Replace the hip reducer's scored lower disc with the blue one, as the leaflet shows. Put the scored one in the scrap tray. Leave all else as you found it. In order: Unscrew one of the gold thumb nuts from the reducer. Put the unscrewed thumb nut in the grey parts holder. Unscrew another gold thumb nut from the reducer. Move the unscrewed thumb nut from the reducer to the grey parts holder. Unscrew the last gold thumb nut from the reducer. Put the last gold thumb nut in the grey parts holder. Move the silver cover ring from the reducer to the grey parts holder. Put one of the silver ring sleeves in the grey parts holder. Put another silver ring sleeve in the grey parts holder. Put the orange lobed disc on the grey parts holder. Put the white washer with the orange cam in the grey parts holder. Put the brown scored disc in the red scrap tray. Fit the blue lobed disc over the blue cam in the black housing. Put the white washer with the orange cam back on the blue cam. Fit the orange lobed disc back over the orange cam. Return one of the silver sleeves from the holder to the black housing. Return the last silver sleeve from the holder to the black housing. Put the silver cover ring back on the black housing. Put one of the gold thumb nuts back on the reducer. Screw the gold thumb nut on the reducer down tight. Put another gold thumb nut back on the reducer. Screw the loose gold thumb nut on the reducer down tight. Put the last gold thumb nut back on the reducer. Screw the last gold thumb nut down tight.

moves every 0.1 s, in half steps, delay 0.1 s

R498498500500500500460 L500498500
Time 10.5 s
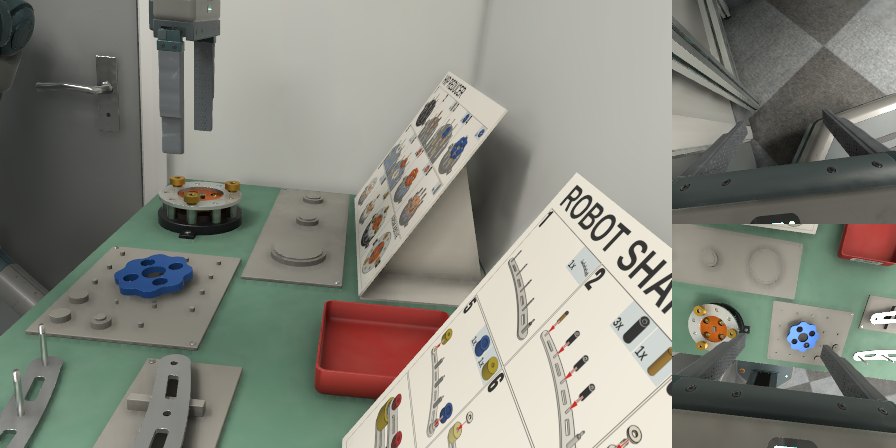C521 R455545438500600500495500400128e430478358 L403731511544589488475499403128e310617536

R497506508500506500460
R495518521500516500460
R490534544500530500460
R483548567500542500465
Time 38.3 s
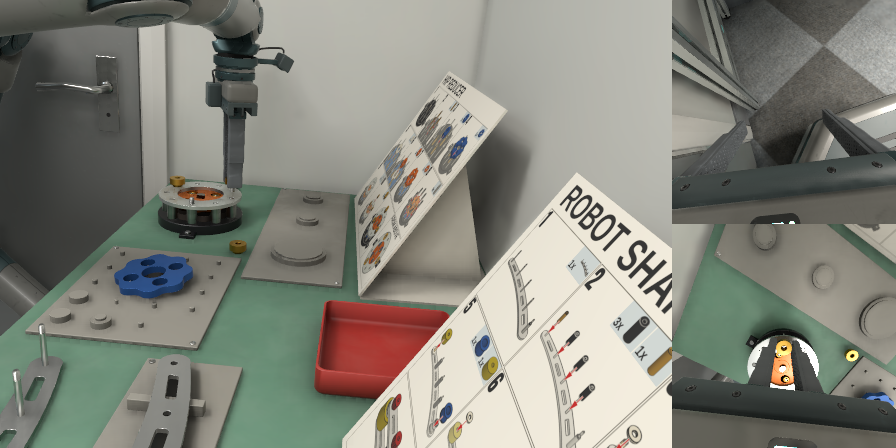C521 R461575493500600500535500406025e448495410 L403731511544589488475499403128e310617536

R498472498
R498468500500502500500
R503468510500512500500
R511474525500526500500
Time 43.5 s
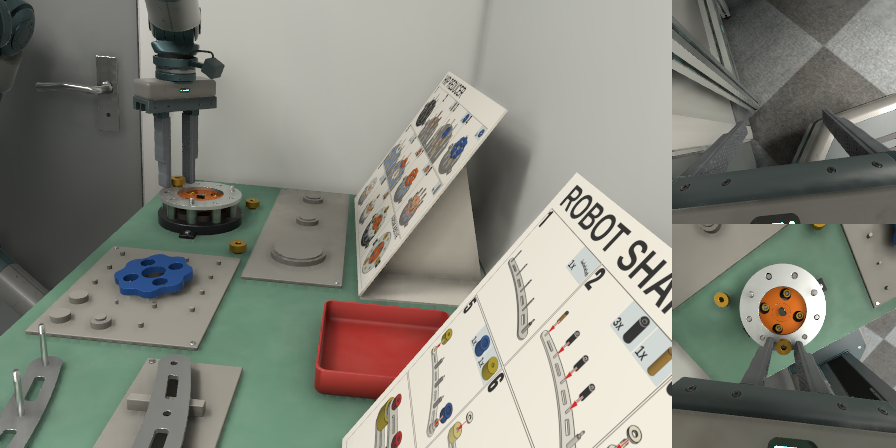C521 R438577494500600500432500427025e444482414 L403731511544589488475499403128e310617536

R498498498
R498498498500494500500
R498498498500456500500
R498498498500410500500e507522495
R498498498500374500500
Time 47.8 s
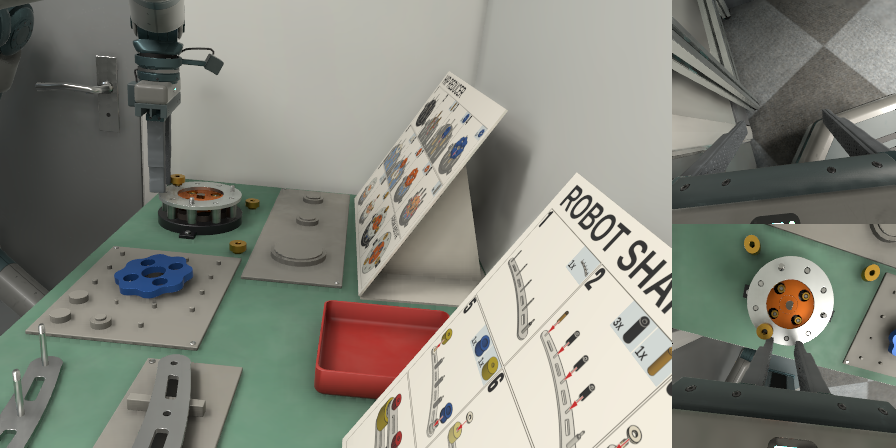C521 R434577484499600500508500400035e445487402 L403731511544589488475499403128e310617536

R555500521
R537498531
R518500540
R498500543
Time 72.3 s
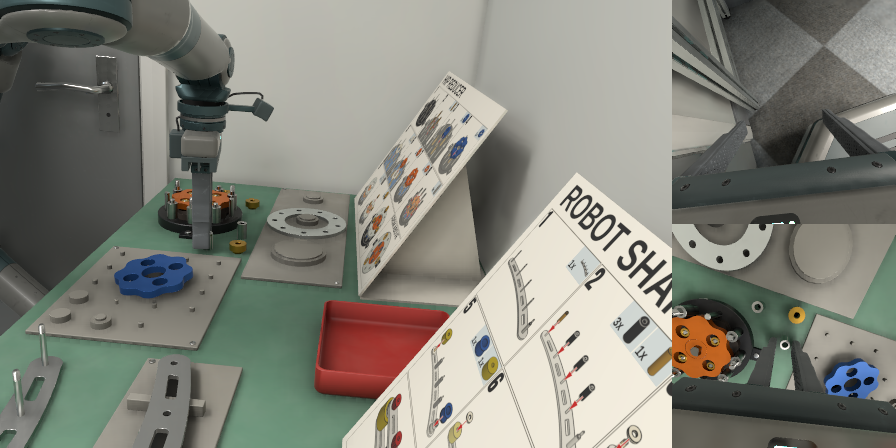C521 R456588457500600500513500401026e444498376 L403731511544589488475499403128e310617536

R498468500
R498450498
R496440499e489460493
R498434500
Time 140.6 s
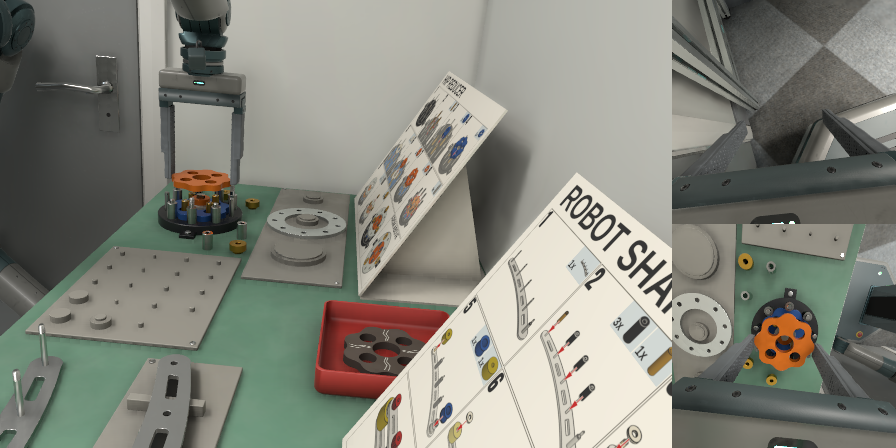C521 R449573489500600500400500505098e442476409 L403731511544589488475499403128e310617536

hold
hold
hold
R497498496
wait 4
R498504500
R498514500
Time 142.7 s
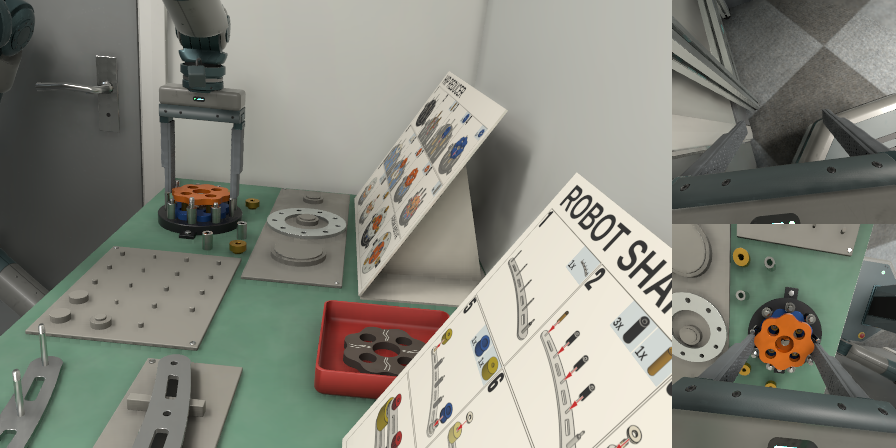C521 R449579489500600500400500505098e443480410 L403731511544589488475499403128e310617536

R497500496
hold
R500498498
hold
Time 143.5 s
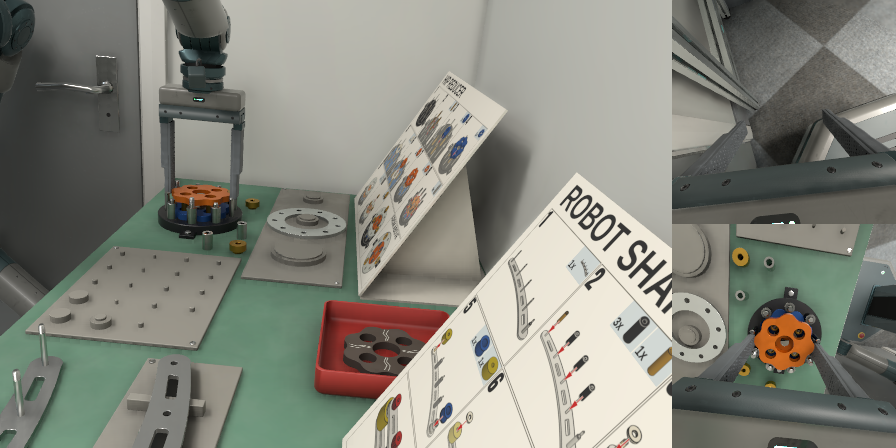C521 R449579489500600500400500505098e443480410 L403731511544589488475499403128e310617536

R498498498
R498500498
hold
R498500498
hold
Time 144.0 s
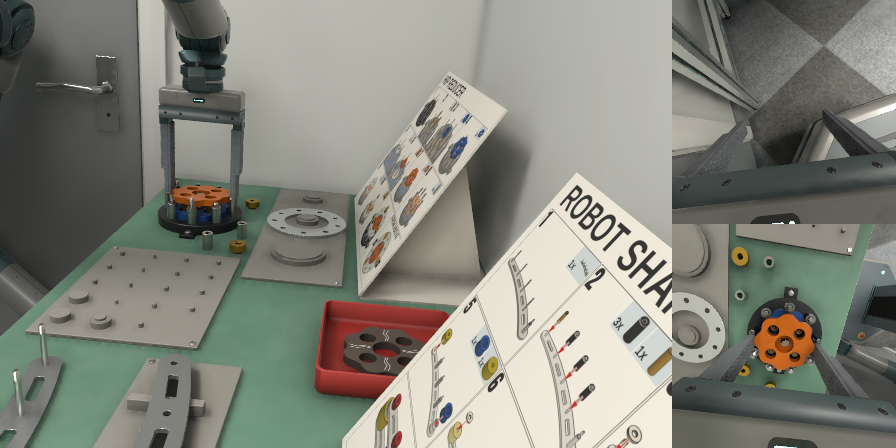C521 R449580488500600500400500505098e443480410 L403731511544589488475499403128e310617536

hold
R498504498
R498508498
R498510498
hold
R498502498
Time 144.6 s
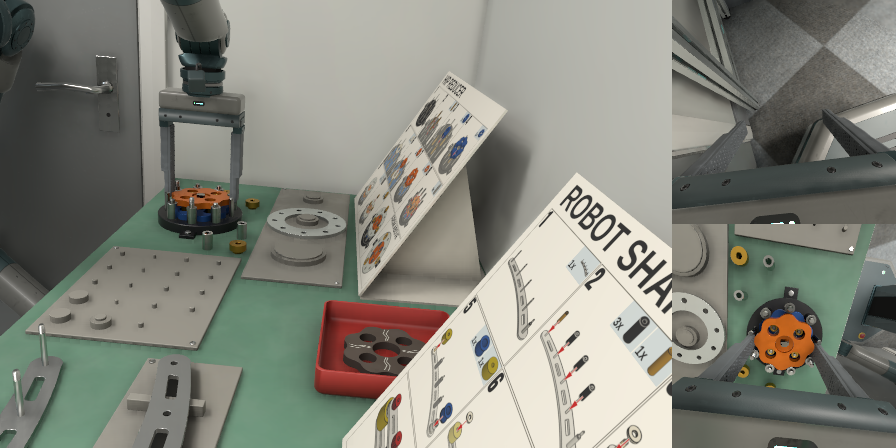C521 R449581488500600500400500505098e444481410 L403731511544589488475499403128e310617536

R498500498500500500510
R498500498500500500508
hold
hold
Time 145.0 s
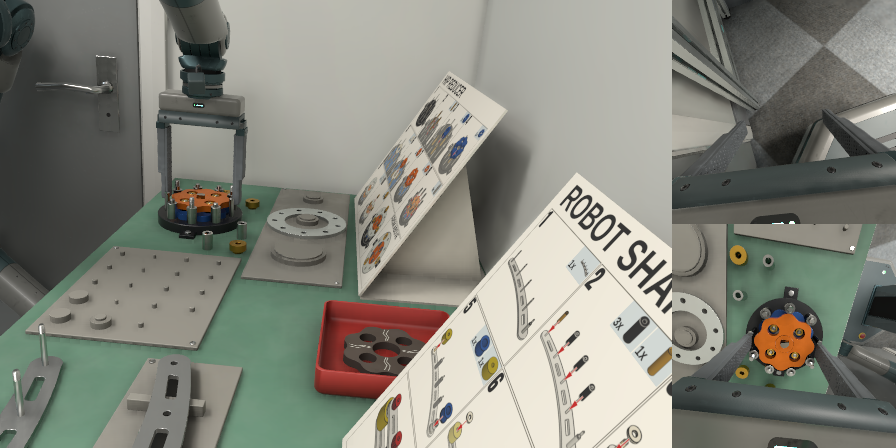C521 R449582488500600500400500505106e444481411 L403731511544589488475499403128e310617536

hold
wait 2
R498484498
R498470498e494480497
R500456498e489470495
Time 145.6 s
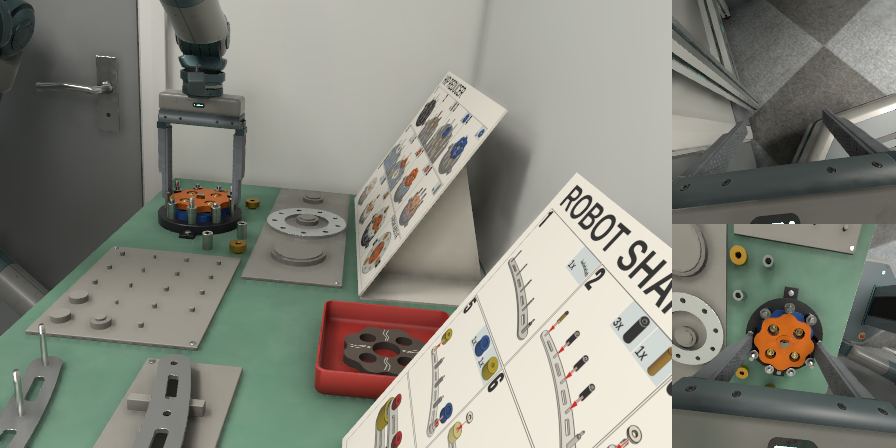C521 R449580488500600500400500505106e443480410 L403731511544589488475499403128e310617536

R500450498500496498500e489470491
R501452492500480500500e492480483
R502458482500458500500
R505468463500432500500
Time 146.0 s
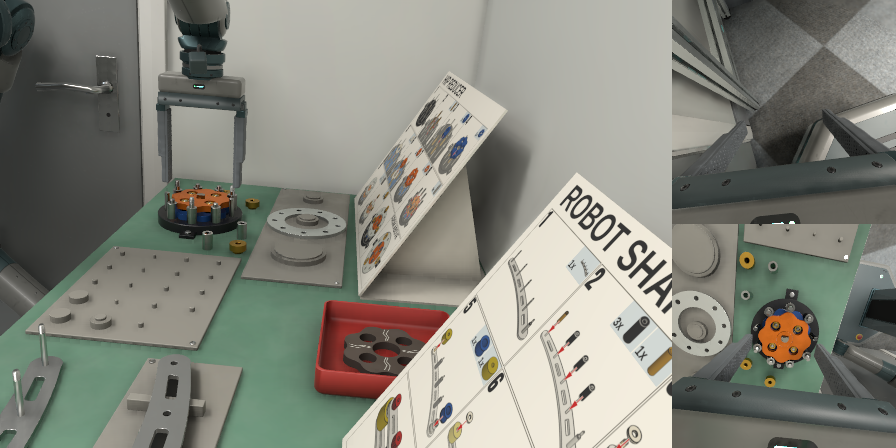C521 R450573487500600500400500496106e442476408 L403731511544589488475499403128e310617536

R509476446500408500460
R514484425500390500460
R518490411500376500460e505534402
R521496400500370500460e500536395
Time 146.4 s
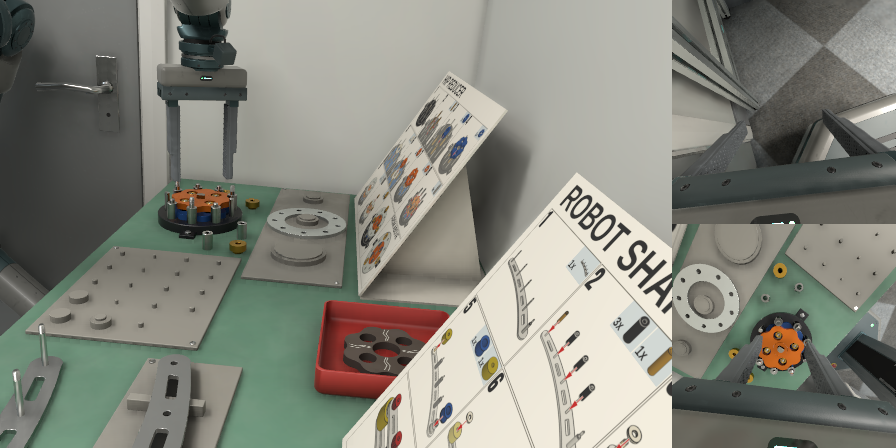C521 R452570477500600500418500443064e443480396 L403731511544589488475499403128e310617536

R518502399500368500462e496538398
R515508407498372500500e493538408
R513512421498382500500
R510518442498400500500
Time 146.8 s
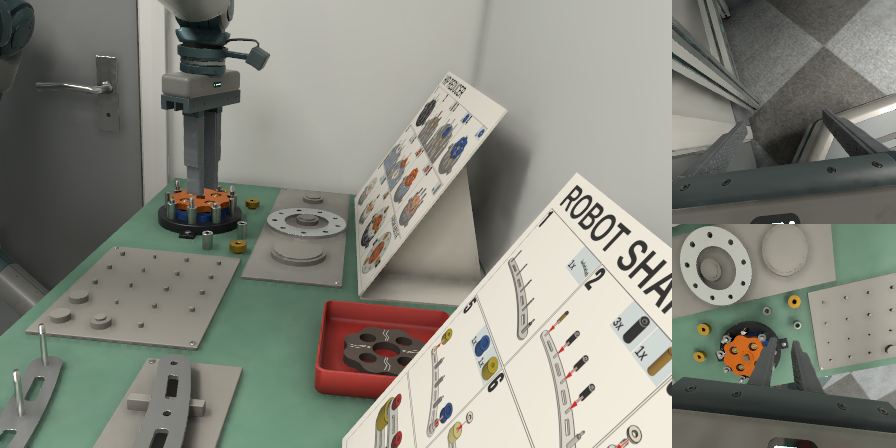C521 R455571462500600501476501403026e442486380 L403731511544589488475499403128e310617536

R508522458498420500500
R503532475500448500500
R500538488
R497542496500490500500
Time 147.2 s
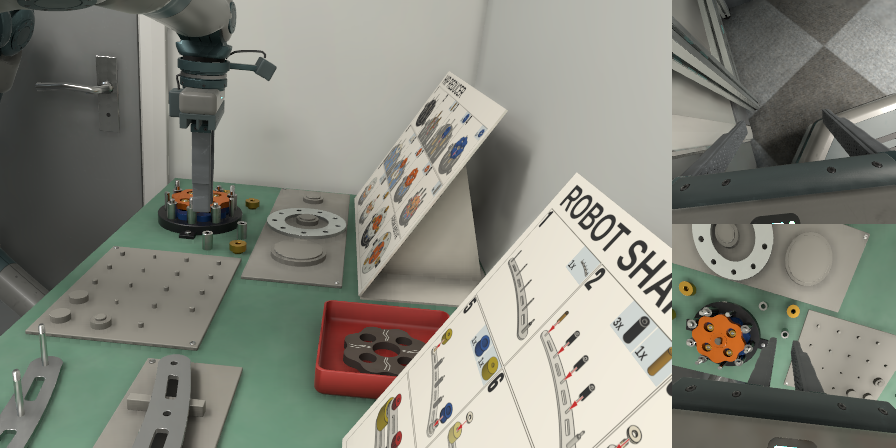C521 R456576457500600501511501401026e442492375 L403731511544589488475499403128e310617536

R498538498
R498526500
hold
hold
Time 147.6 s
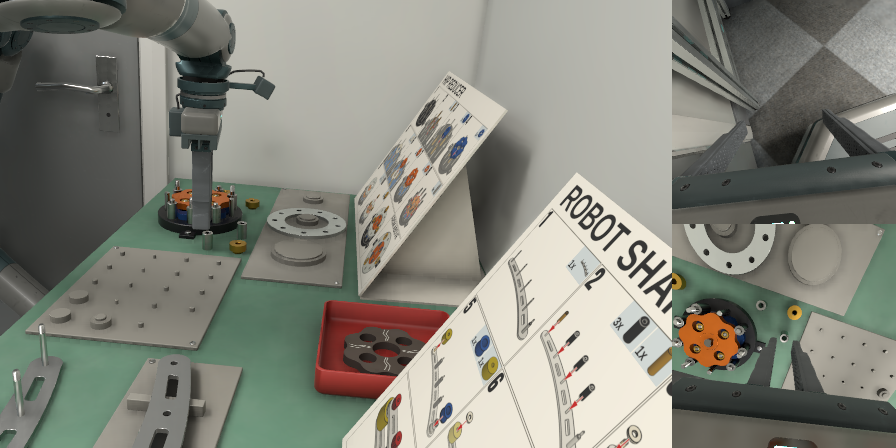C521 R456581457500600500513500401026e443495375 L403731511544589488475499403128e310617536

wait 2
R498504500
R498512500
R498528500e505512505
R498538500
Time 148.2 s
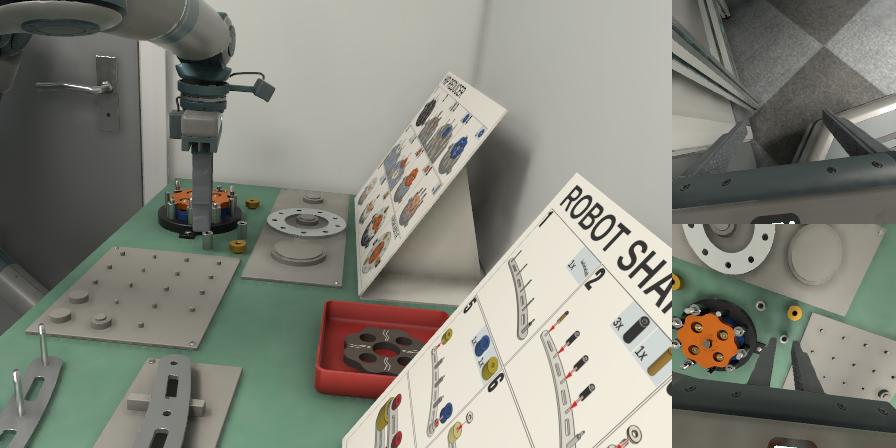C521 R456582457500600500513500401026e443496375 L403731511544589488475499403128e310617536

R498536500
R498528498
R498514500
R498506500
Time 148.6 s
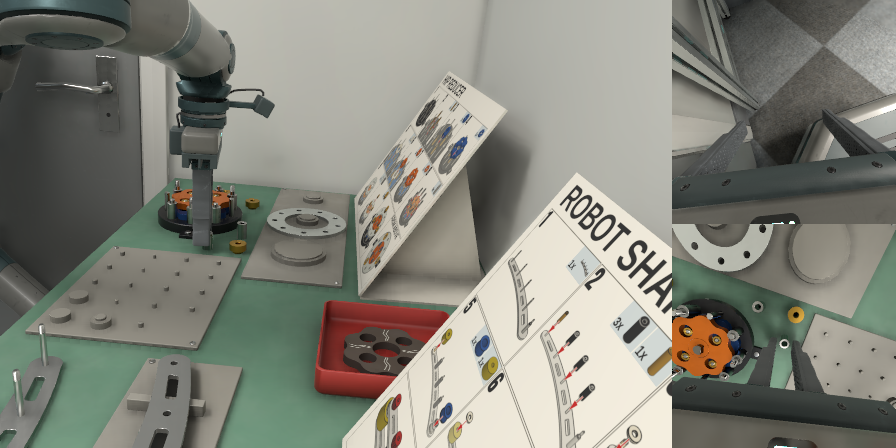C521 R456588457500600500513500401026e444499376 L403731511544589488475499403128e310617536

hold
hold
hold
R498498500500500500475
hold
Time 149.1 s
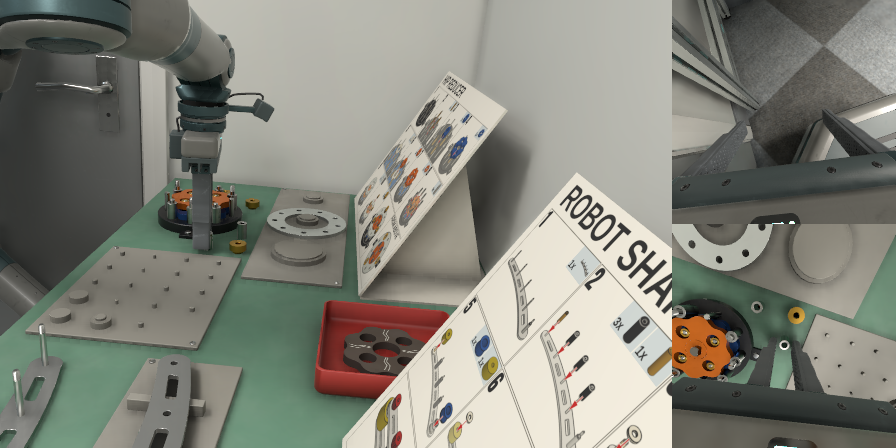C521 R456588457500600500513500401026e444499376 L403731511544589488475499403128e310617536

hold
hold
R498494498
R498484498
R498470498
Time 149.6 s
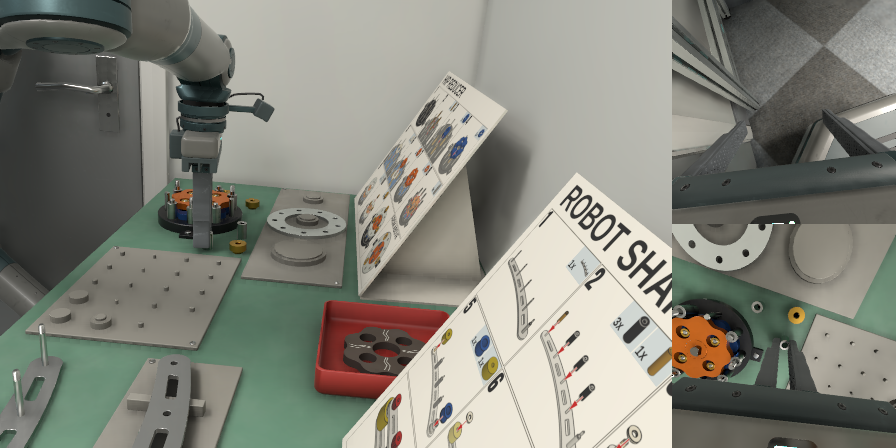C521 R456588457500600500513500401015e444499375 L403731511544589488475499403128e310617536

R498456500
R498446500
R498440500
R495438505
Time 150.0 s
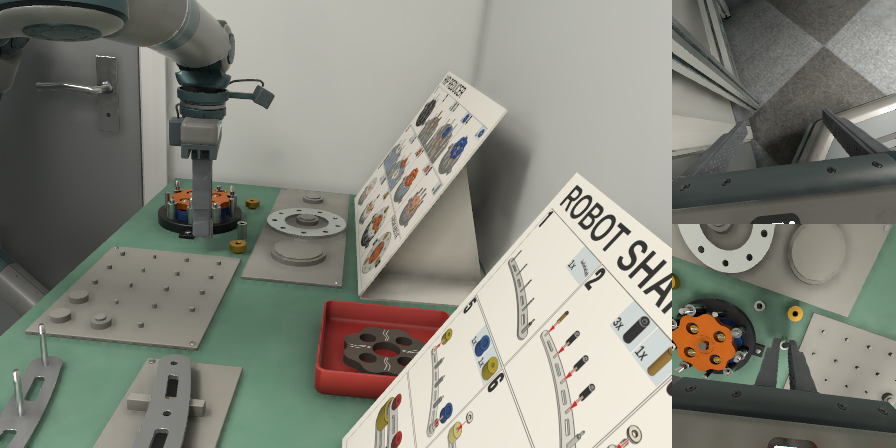C521 R456581457500600500513500401015e443494375 L403731511544589488475499403128e310617536

R488440514
R472450532e498462529
R457462552
R438476575
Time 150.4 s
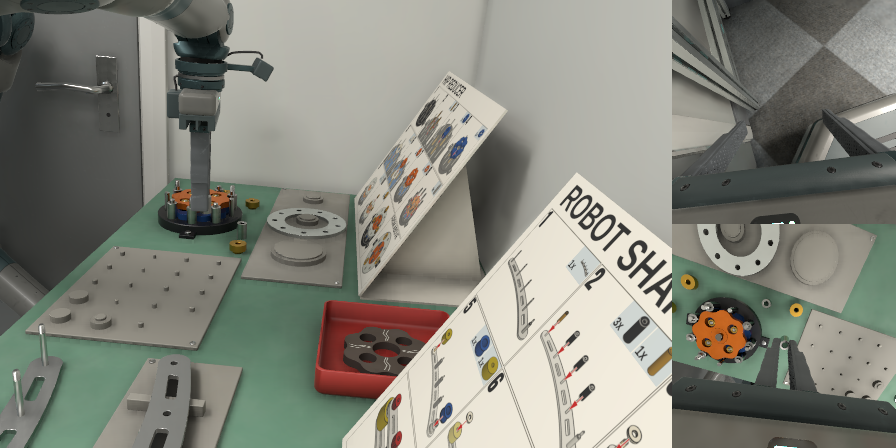C521 R454572459500600500513500401015e442488378 L403731511544589488475499403128e310617536

R420488596
R414496605
R419502600
R433506582
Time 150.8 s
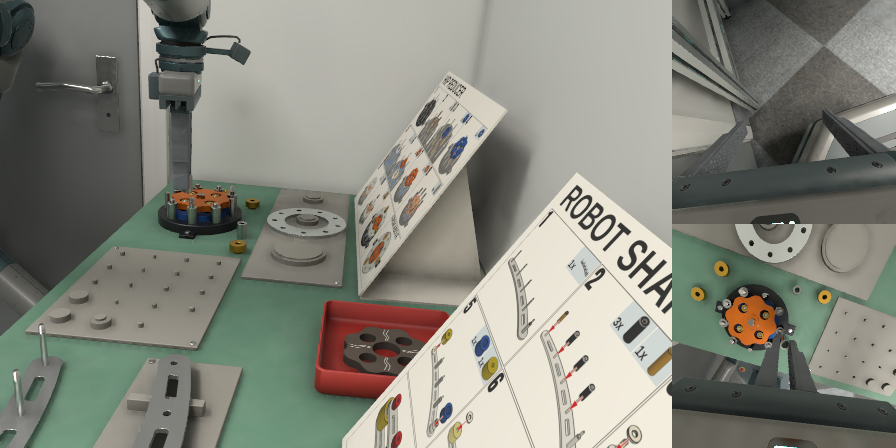C521 R442571474500600500513500401015e444486394 L403731511544589488475499403128e310617536

R449508557e503494566
R466506535e502496540
R480502519
R491500507
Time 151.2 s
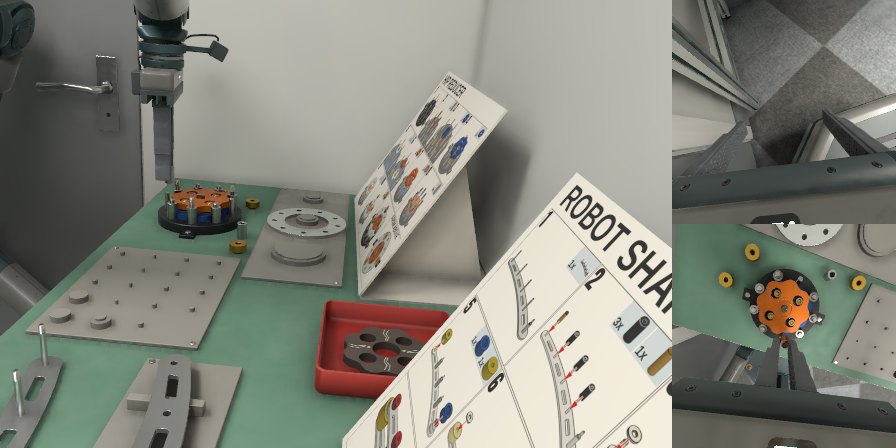C521 R434572484500600500513500401015e445485403 L403731511544589488475499403128e310617536

hold
hold
R498504498
R498512498
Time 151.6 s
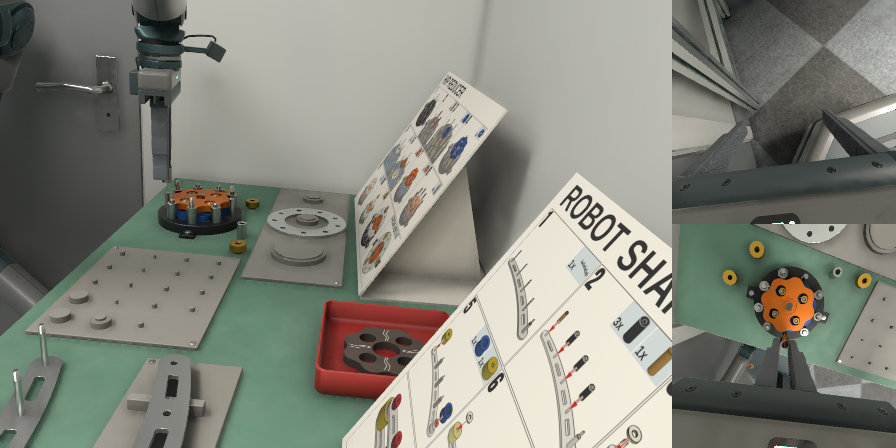C521 R434572485500600500513500401015e445485403 L403731511544589488475499403128e310617536

R498522498
R498528498
R498524498
R498516498
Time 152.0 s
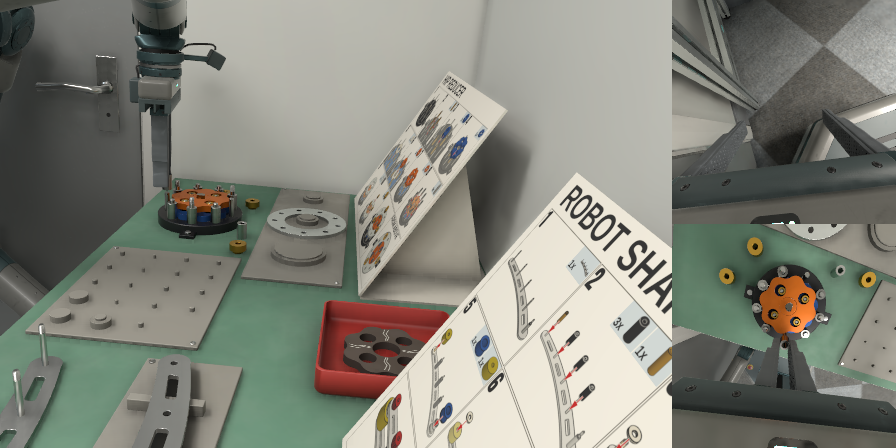C521 R434576485500600500513500401015e446488403 L403731511544589488475499403128e310617536

hold
hold
hold
hold
R498510500
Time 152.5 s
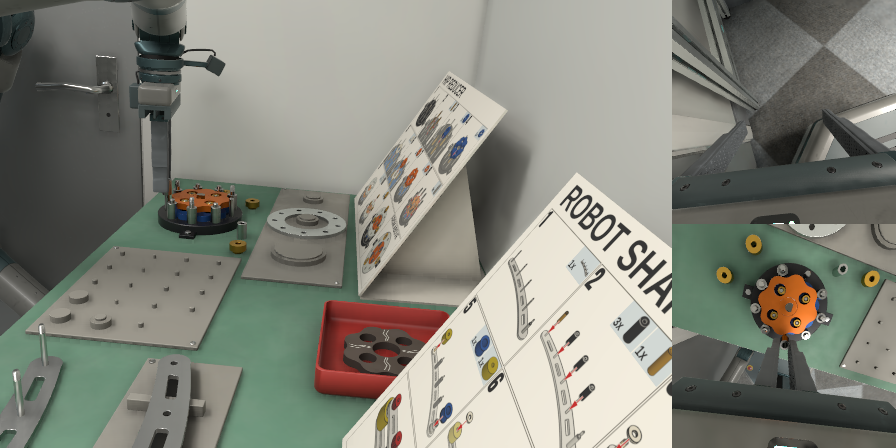C521 R434577485500600500513500401015e446488403 L403731511544589488475499403128e310617536

R498522500
R498532498
R498536498500500498500
R498528498
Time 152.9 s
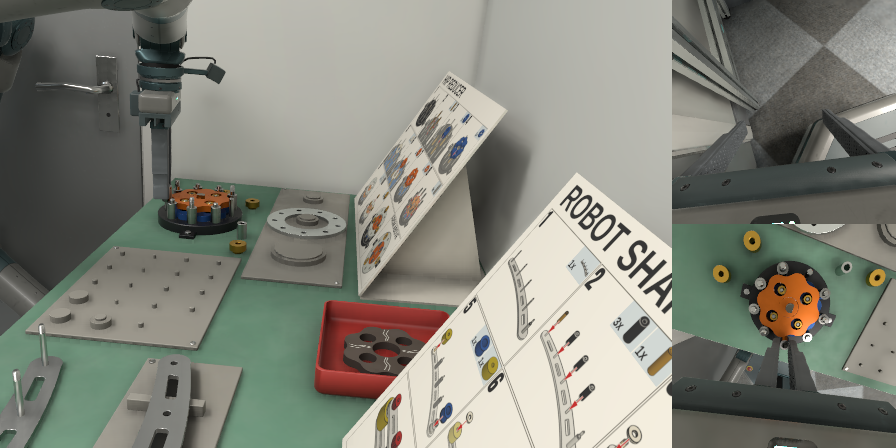C521 R434582485500600500513500401015e447491404 L403731511544589488475499403128e310617536

R498518498
R498508498
R498502498500500500511
hold
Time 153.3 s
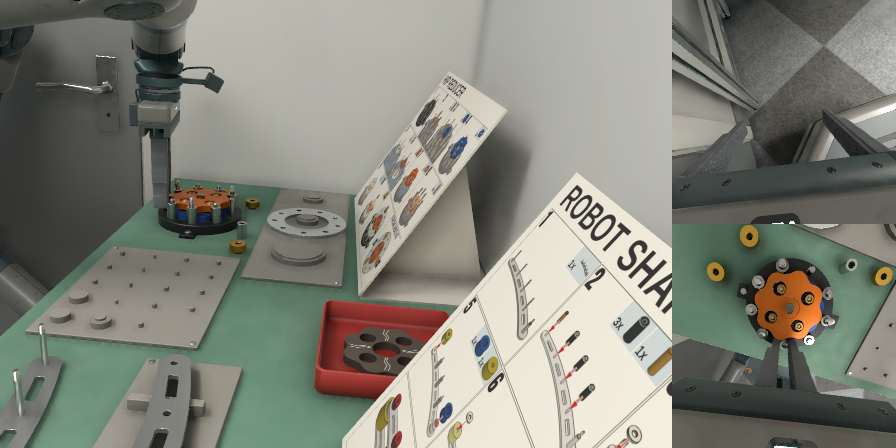C521 R434584485501600500513500401024e447493405 L403731511544589488475499403128e310617536

hold
hold
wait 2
R500488500
R498476500
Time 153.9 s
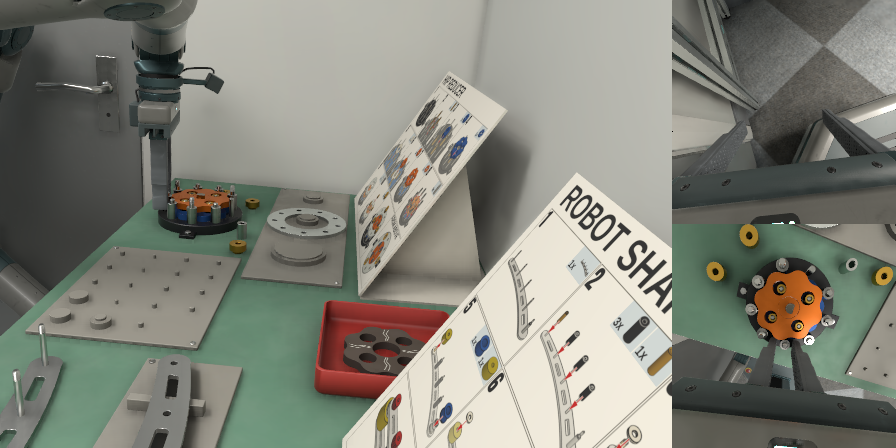C521 R433584485500600500513500401026e447493405 L403731511544589488475499403128e310617536

R500464500
R498456498
R498452498
R500452498e491468493
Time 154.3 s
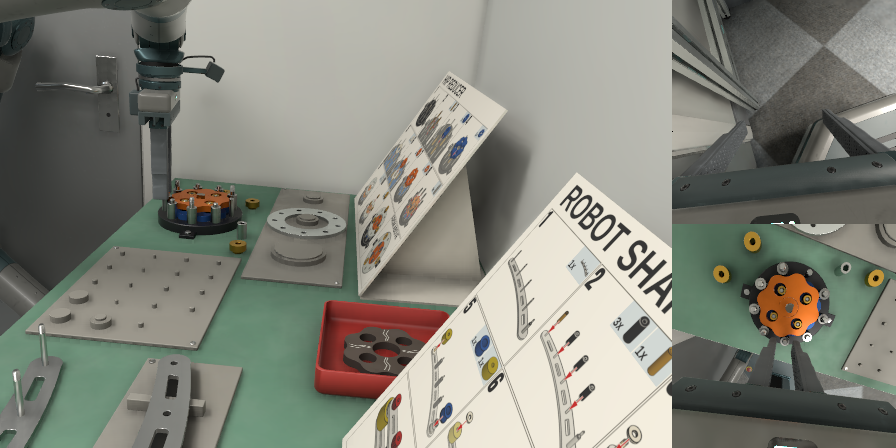C521 R434578485500600500513500401026e446489404 L403731511544589488475499403128e310617536

R511458492500506500500
R526466486500512500500
R553474476500518500500
R582482466500524500500
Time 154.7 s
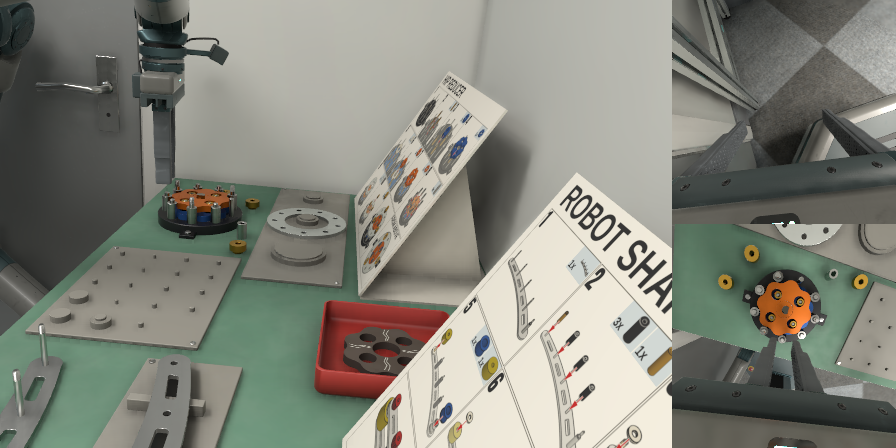C521 R437572483500600500508500400026e445485401 L403731511544589488475499403128e310617536

R614488452500528500500
R633494443500532500500e499516448
R633500441500532500500e500518456
R620506449500530498500e500516470
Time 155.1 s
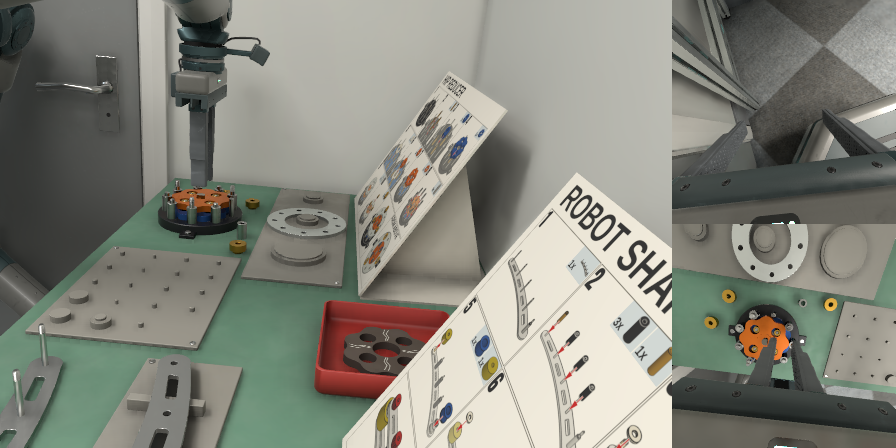C521 R457571475499600500491500400026e445488393 L403731511544589488475499403128e310617536

R592514461500524498500
R565520473500520498500
R536530483
R517538492
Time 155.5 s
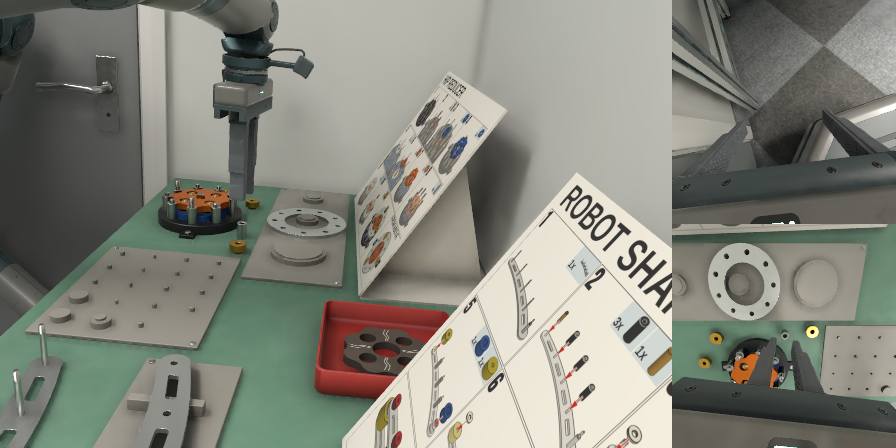C521 R470574470499600500479500402026e445491390 L403731511544589488475499403128e310617536

R504540497
R500536500
R498526500
hold
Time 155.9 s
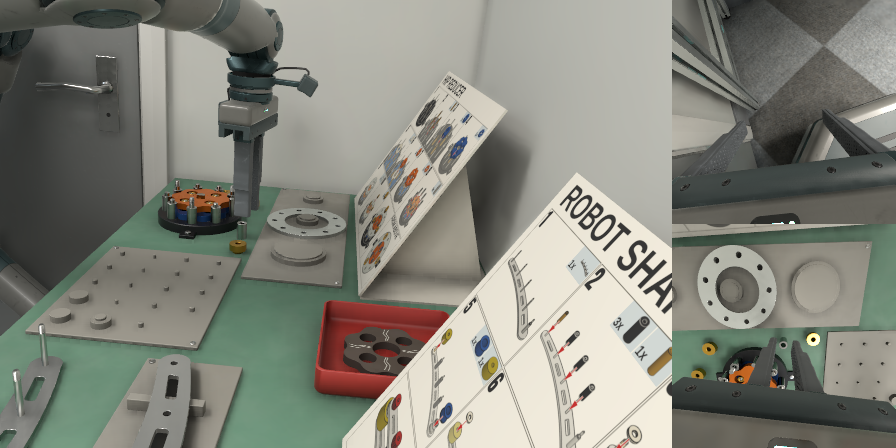C521 R471580470500600500478500402026e446495391 L403731511544589488475499403128e310617536

hold
hold
hold
R498504498
R498512498
